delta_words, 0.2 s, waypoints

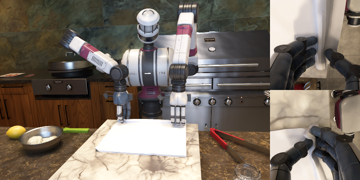R -81 395 1002, 0 100 2, 29 -2 96, 3, tips 0 -13 145, 23 2 147, 0 8 147, -23 3 147. L 183 395 935, -1 100 -2, 29 2 96, 14, tips 0 27 145, 23 -5 147, 0 -5 147, -23 -5 146. Camera 436, -1 24 97, 100 5 0

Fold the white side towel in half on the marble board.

R left 1 down 2 near 1 tipaway 0 close 3t500510497i500498498m500493498r500498498 L down 2 near 1 tipaway 0 close 5t500499500i500505500m500504500r500504500
